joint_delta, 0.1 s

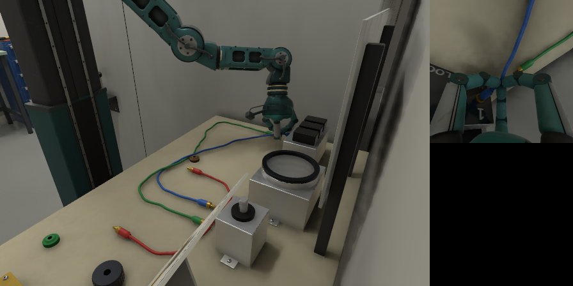R joints -26 37 50 -23 -88 -66, 555 221 33, 10 33 -94, -11 94 32, 3, tips 0 -11 136, 9 5 136, -7 4 136. Torso joints 841. Base. Camera 670 -585 429, -35 80 -48, 92 40 -1

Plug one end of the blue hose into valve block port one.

R500502504502489495499t500498499i500500499m498501498 B500500500
